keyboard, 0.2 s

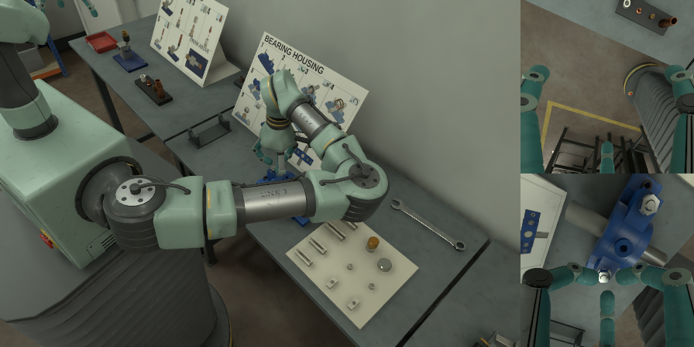R 45 684 638, 0 100 0, -78 0 -62, 23, tips 0 -19 133, 17 9 133, -17 10 132. L -585 468 1066, 0 100 0, 100 0 4, 142, tips 0 82 147, 71 -41 147, -71 -41 147. Base. Camera 792, 0 75 67, 100 0 0

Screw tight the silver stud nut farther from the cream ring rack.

R> a1 f7 w2
